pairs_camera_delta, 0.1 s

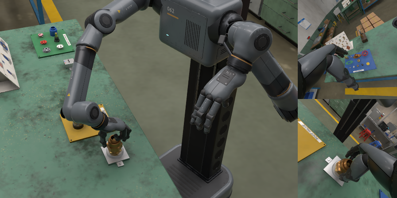R -130 154 1449, -2 79 62, 84 -33 44, 60, tips 17 8 124, 27 85 125, 6 85 124, -13 41 67. L 168 36 1040, -2 78 63, 73 -41 54, 96, tips 17 13 122, 29 -106 123, 6 -107 125, -18 -107 121. Base. Camera 1106, 2 -78 -63

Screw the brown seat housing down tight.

R: position x=+1 y=-1 z=+0 rotation rx=+1.3 ry=-21.9 rz=-17.4 grip=+1 thumb thumb_x=+0 thumb_y=+0 thumb_z=+0 index index_x=+0 index_y=+0 index_z=+0 middle middle_x=+0 middle_y=+0 middle_z=+0 ring ring_x=+0 ring_y=+0 ring_z=-1 | L: position x=+0 y=+0 z=+0 rotation rx=+0.0 ry=+0.0 rz=+0.1 | base forward=+0 left=+0 turn_left=+0.0
